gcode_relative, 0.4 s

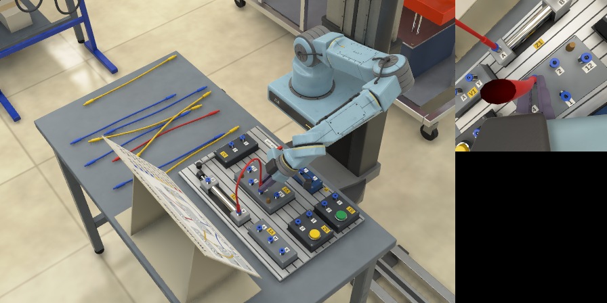R 545 319 79, 56 -32 -76, -50 -87 -1, 8. Base. Camera 1206 1144 1398, -37 -56 -74, -80 60 -5

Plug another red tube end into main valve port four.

G91 G1 X-0.4 Y-0.4 Z-2.7 A0.0 B0.0 C0.0 S0.0
